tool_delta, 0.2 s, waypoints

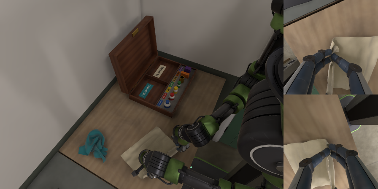R 151 921 388, 2 100 -3, 63 -4 -78, 0, tips 0 -9 146, 12 3 147, -12 4 148. L 4 921 272, 4 100 -6, -59 7 80, 0, tips 0 8 146, 12 -5 148, -12 -5 147. Base. Camera 983, -3 79 61, 100 3 0

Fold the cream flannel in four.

R499482485500500500500t500509496i500492497m500491496 L501516486t500490496i500510496m500508497 B500500500
